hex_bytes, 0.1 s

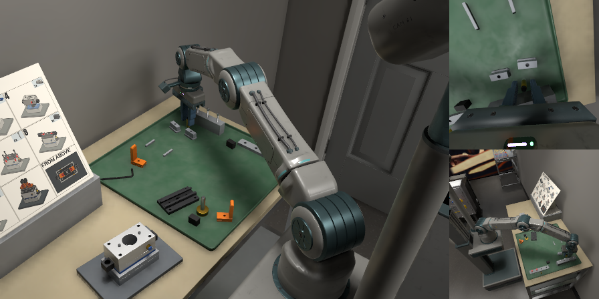R -47 888 1275, 0 100 0, -64 0 77, 26. Base. Camera 922, 5 62 79, 100 -8 0

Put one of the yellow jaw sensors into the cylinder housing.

7FF8017FC800800800FFF800800800
